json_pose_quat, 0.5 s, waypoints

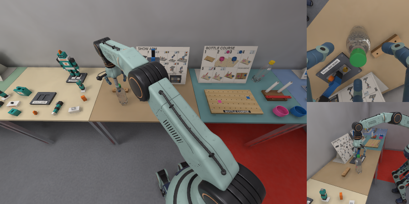R 625 242 216, -1 -1 -100, 100 0 -1, 90, tips 0 -53 147, 46 27 147, -46 27 147. Base. Camera 42 188 780, 55 -18 -82, -30 -95 0
{"arm": {"position": [0.625, 0.242, 0.216], "rotation": [0.001, 0.706, 0.709, -0.006], "gripper": 0.090, "thumb": [0.000, -0.053, 0.147], "index": [0.046, 0.027, 0.147], "middle": [-0.046, 0.027, 0.147]}, "base": [0.000, 0.000, 0.000]}

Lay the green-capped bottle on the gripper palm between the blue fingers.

{"arm": {"position": [0.625, 0.242, 0.141], "gripper": 0.074, "thumb": [0.000, -0.045, 0.147], "index": [0.039, 0.022, 0.147], "middle": [-0.039, 0.022, 0.147]}}
